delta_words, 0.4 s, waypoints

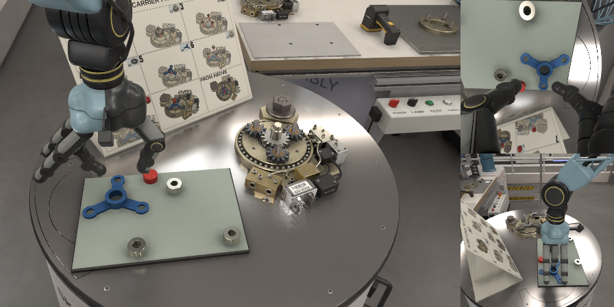R -162 485 487, 1 100 1, -99 1 -14, 52, tips 0 -39 176, 30 125 157, 0 36 178, -30 125 157. Base. Camera 584, 5 67 74, 100 -7 0

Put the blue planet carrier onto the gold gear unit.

R left 17 down 38 near 8 ccw 2t500500500i500500500m500499500r500501499 B500500500
